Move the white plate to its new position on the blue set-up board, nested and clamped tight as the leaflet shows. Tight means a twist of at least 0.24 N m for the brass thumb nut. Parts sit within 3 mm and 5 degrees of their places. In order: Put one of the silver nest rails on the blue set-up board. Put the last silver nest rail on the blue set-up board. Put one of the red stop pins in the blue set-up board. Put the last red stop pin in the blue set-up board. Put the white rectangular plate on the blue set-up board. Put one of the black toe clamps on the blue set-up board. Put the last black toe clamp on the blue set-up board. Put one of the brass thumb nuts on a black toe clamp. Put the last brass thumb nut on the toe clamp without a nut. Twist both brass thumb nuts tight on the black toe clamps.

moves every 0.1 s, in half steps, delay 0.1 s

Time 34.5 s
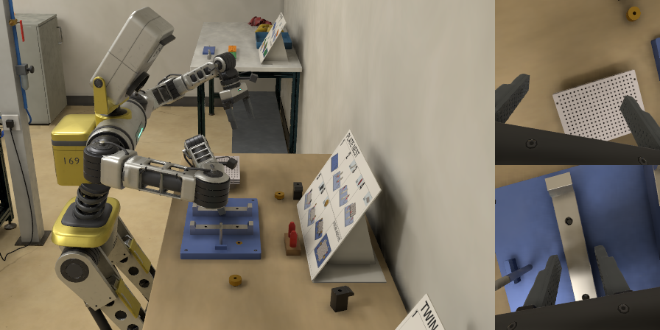C524 R489711643534594501501500400042e484659572 L504673729531594484452500412110e437657775

R556460444500494500500
R570470430500492500503
R579476425500492500500
R578482423500490500496
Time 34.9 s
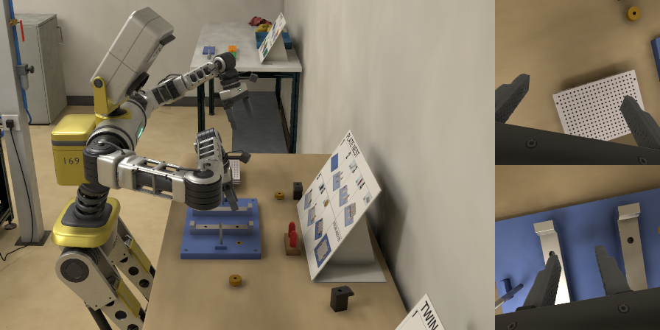C524 R500703632534594502505500400045e479654559 L504673729531594484452500412110e437657775

R577484423500490500500
R577486423499490498500
R574488429499492498500
R567490433500492500500
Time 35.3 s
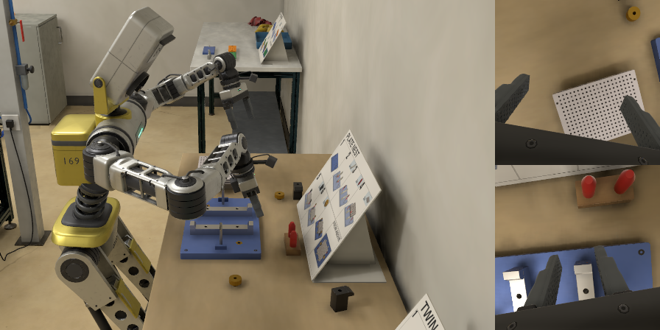C524 R517699615534594504513500401041e470653546 L504673729531594484452500412110e437657775

R561494440500492500500
R556498444499494498500
R541506460499496498500
R523512477
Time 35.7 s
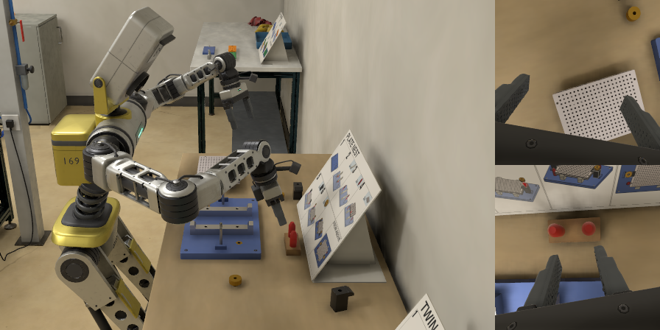C524 R531698601533594506518500402041e467653542 L504673729531594484453500412110e437657775

R509510490
R503504497
R500500500500498500500
Re499490498
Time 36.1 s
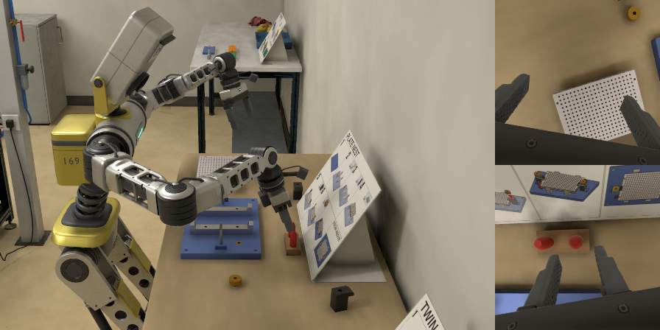C524 R534699598534594506519500402041e466654542 L504673729531594484453500412110e437657775

R500500500
hold
R500502500
R505514502
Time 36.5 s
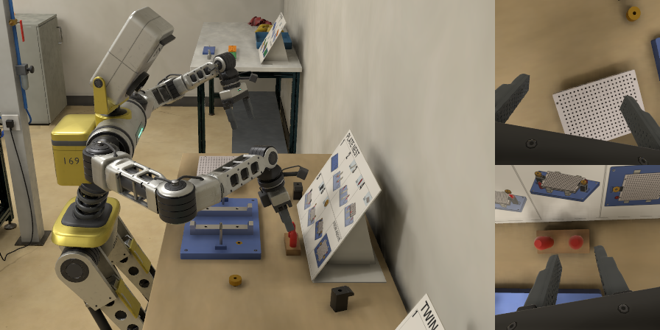C524 R534699598534594507520500402041e466653542 L504673729531594484452500412110e437657775

R513530506
R517544507
R518552504
R516544503
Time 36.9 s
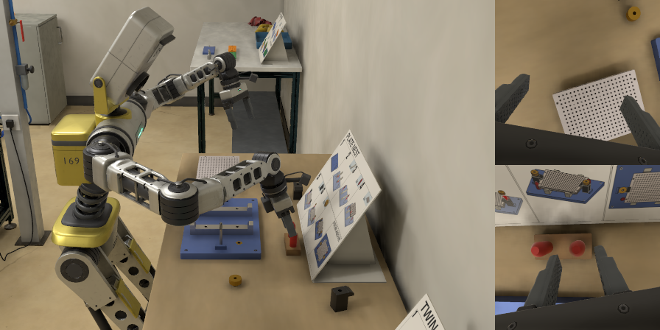C524 R537705599533594507520500402041e468655544 L504673729531594484452500412110e437657775

R511530502
R505516502
hold
hold
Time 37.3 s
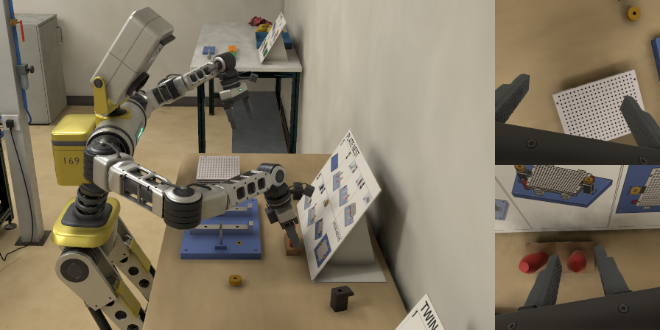C524 R539713599533594507520500402041e469659545 L504673729531594484452500412110e437657775

R500500500499500498460
hold
hold
hold
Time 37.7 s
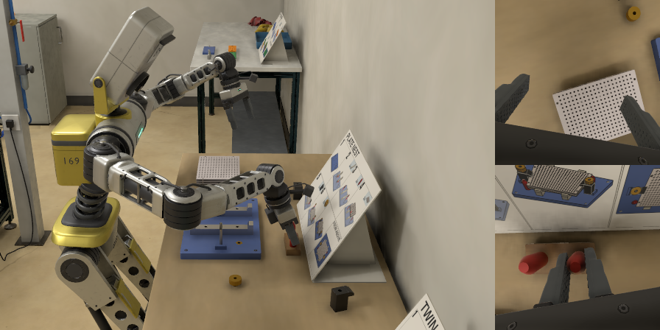C524 R539713599534594506520499402019e469659545 L504673729531594484452500412110e437657775

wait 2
R500484500
R497470499
R477460502
R453458504
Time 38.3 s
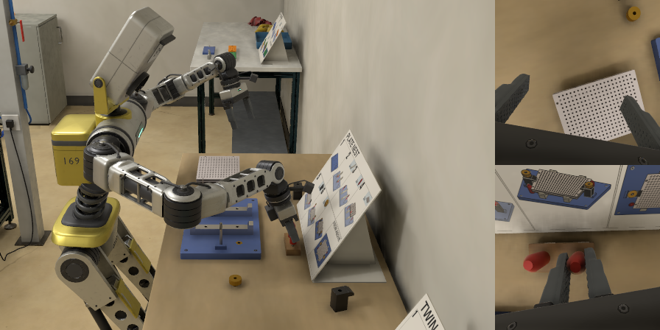C524 R539709599534594506520500402018e469657545 L504673729531594484452500412110e437657775

R425468506501498502500
R405484509
R399498509500498500500
R403504509
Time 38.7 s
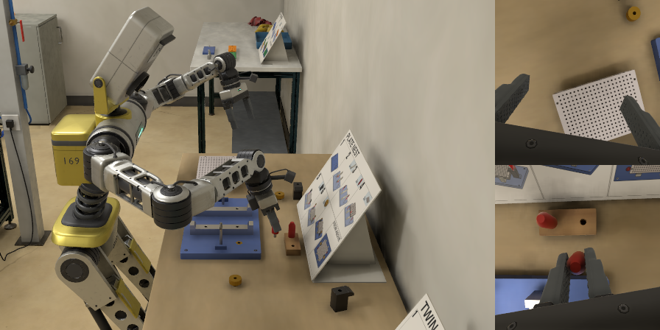C524 R524703601534594507521500402018e463655538 L504673729531594484452500412110e437657775

R414508510501498502500
R428510507499496503500e476496481
R453516504
R475518502
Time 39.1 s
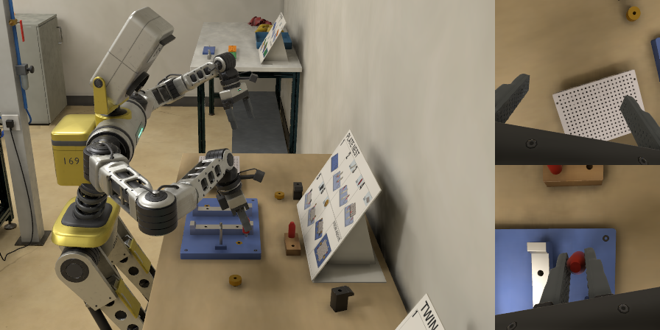C524 R505704602534594507522499403018e456655533 L504673729531594484452500412110e437657775

hold
R498504501
hold
R500500500
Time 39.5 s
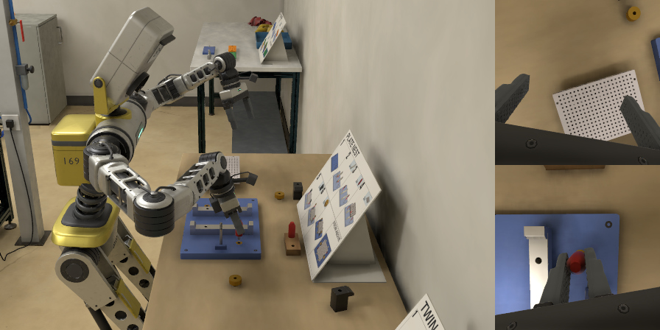C524 R502706603534594507523499403018e455656532 L504673729531594484453500412110e437657775

hold
R501504497502500499500
R501510497
R500512500502500499500
R500512500
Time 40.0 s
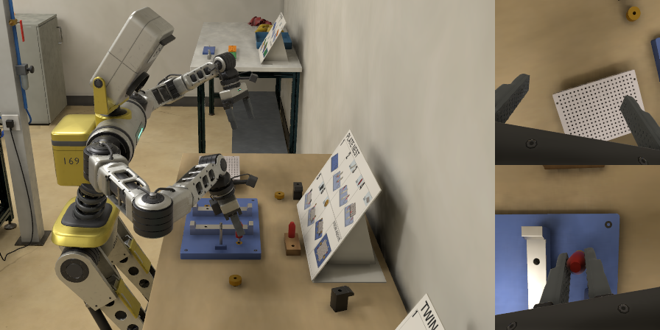C524 R502708602534594508523500403018e454656532 L504673729531594484452500412110e437657775

R500510500
R500510500
R500512500
R500512500
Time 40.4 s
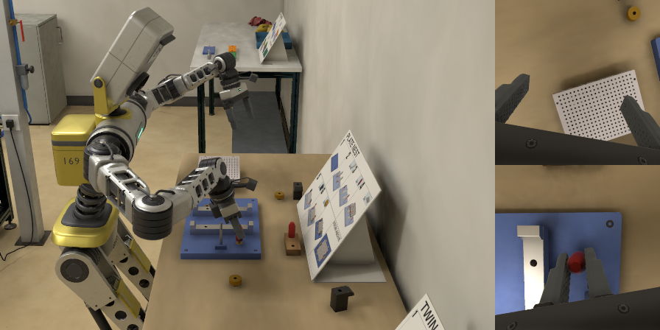C524 R502710602534594508523500403018e454657532 L504673729531594484452500412110e437657775

R500510500
R500510500
R500510500
R500506500
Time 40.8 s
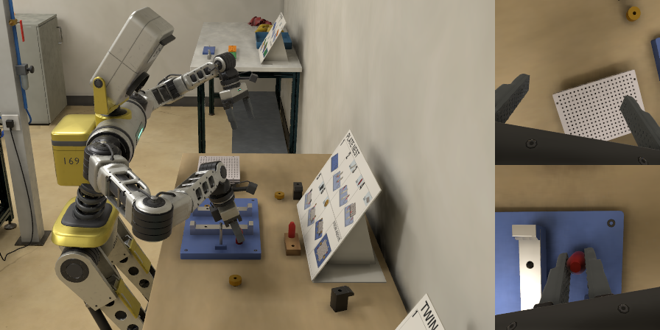C524 R502713602534594508523501403018e454658532 L504673729531594484452500412110e437657775

hold
hold
R500500500
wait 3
R500500500500500500517
hold
